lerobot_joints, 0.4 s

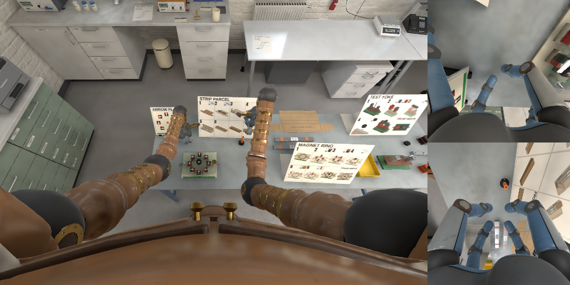R joints -42 18 51 96 -14 -107 32, 626 -237 236, 0 0 -100, 71 -71 0, 46, tips 0 -32 179, 32 0 179, 0 33 179, -32 0 179. L joints -6 25 2 49 -5 -82 69, 650 214 33, -15 8 -98, -43 -90 -1, 20, tips 0 20 179, 145 0 158, 0 -19 179, -146 0 158. Torso joints 742. Base. Head 0 63. Camera 101 0 1105, 45 0 -89, 0 -100 0
{"right_j1.pos": -41.5, "right_j2.pos": 17.7, "right_j3.pos": 51.4, "right_j4.pos": 95.9, "right_j5.pos": -14.0, "right_j6.pos": -106.6, "right_j7.pos": 32.3, "right_grip.pos": 23, "right_thumb_x.pos": 0.0, "right_thumb_y.pos": -32.5, "right_thumb_z.pos": 178.5, "right_index_x.pos": 32.3, "right_index_y.pos": -0.2, "right_index_z.pos": 179.0, "right_middle_x.pos": 0.2, "right_middle_y.pos": 32.7, "right_middle_z.pos": 178.6, "right_ring_x.pos": -32.5, "right_ring_y.pos": 0.0, "right_ring_z.pos": 179.3, "left_j1.pos": -5.8, "left_j2.pos": 24.9, "left_j3.pos": 2.1, "left_j4.pos": 48.5, "left_j5.pos": -5.0, "left_j6.pos": -82.3, "left_j7.pos": 69.4, "left_grip.pos": 10, "left_thumb_x.pos": 0.0, "left_thumb_y.pos": 20.0, "left_thumb_z.pos": 179.0, "left_index_x.pos": 145.5, "left_index_y.pos": -0.2, "left_index_z.pos": 157.8, "left_middle_x.pos": -0.4, "left_middle_y.pos": -19.1, "left_middle_z.pos": 179.1, "left_ring_x.pos": -145.7, "left_ring_y.pos": -0.2, "left_ring_z.pos": 157.8, "t1.pos": 741.5, "forward.pos": 0.0, "left.pos": 0.0, "turn_left.pos": 0.0, "pan.pos": -0.1, "tilt.pos": 63.0}

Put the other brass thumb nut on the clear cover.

{"right_j1.pos": -41.5, "right_j2.pos": 17.7, "right_j3.pos": 51.4, "right_j4.pos": 95.9, "right_j5.pos": -14.1, "right_j6.pos": -106.5, "right_j7.pos": 32.3, "right_grip.pos": 23, "right_thumb_x.pos": 0.0, "right_thumb_y.pos": -32.5, "right_thumb_z.pos": 178.5, "right_index_x.pos": 32.2, "right_index_y.pos": -0.2, "right_index_z.pos": 179.0, "right_middle_x.pos": 0.2, "right_middle_y.pos": 32.4, "right_middle_z.pos": 177.9, "right_ring_x.pos": -32.4, "right_ring_y.pos": 0.0, "right_ring_z.pos": 179.3, "left_j1.pos": -5.9, "left_j2.pos": 24.8, "left_j3.pos": 2.3, "left_j4.pos": 49.7, "left_j5.pos": -4.6, "left_j6.pos": -83.3, "left_j7.pos": 69.5, "left_grip.pos": 10, "left_thumb_x.pos": 0.0, "left_thumb_y.pos": 20.1, "left_thumb_z.pos": 179.0, "left_index_x.pos": 146.4, "left_index_y.pos": -0.2, "left_index_z.pos": 157.9, "left_middle_x.pos": -0.4, "left_middle_y.pos": -19.5, "left_middle_z.pos": 179.3, "left_ring_x.pos": -146.7, "left_ring_y.pos": -0.2, "left_ring_z.pos": 157.3, "t1.pos": 741.6, "forward.pos": 0.0, "left.pos": -0.1, "turn_left.pos": 0.0, "pan.pos": -0.1, "tilt.pos": 63.0}
